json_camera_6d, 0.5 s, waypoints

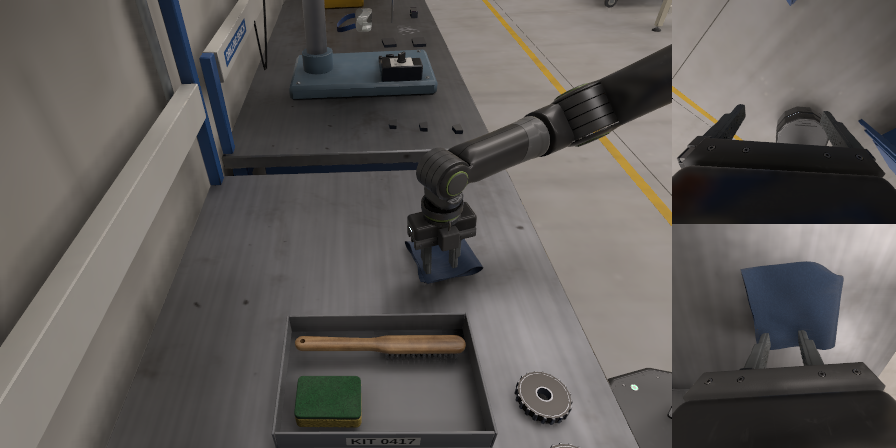R 198 75 859, 13 75 65, 97 -23 7, 40. L 626 489 299, 5 76 65, -69 -44 57, 110. Camera 1547, -5 -76 -65
{"right": {"position": [0.198, 0.075, 0.859], "rotation": [-0.196, -0.626, 0.755, 0.972, -0.225, 0.066], "gripper": 0.040}, "left": {"position": [0.626, 0.489, 0.299], "rotation": [-0.720, 0.478, -0.503, -0.692, -0.437, 0.575], "gripper": 0.110}}

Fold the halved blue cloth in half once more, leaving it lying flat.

{"right": {"position": [0.206, 0.080, 0.866], "rotation": [-0.198, -0.623, 0.757, 0.974, -0.210, 0.082], "gripper": 0.067}, "left": {"position": [0.626, 0.489, 0.298], "rotation": [-0.720, 0.478, -0.503, -0.692, -0.437, 0.575], "gripper": 0.110}}
